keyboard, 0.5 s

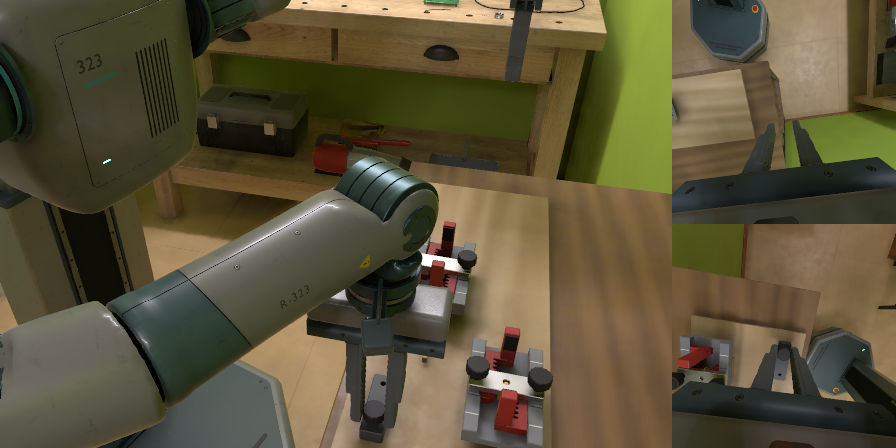R 38 557 430, 0 100 0, -97 0 24, 24. L 297 422 1022, 0 100 0, 25 0 97, 33. Base. Camera 608, 0 59 81, 100 1 0

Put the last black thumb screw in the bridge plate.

R> d1 r26 w5 q7 x3
